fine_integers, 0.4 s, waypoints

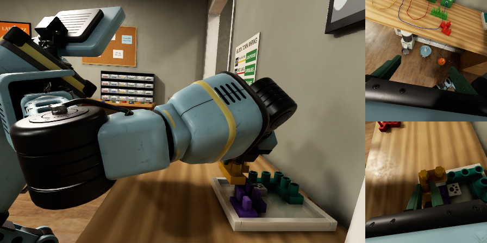R 396 -558 96, 44 55 -71, 78 -63 0, 19. L 318 250 263, 56 -46 -69, -64 -77 0, 110. Base. Camera -71 -847 269, 70 70 -16, 71 -70 6
39619,-55804,9623,-23808,-11310,-9765,1928,31784,25047,26335,25138,-9031,10715,11000,0,0,0

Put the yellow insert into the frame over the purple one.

39582,-55898,7656,-23816,-11310,-9766,1000,31764,25061,26330,25138,-9033,10712,11000,-2,-1,1
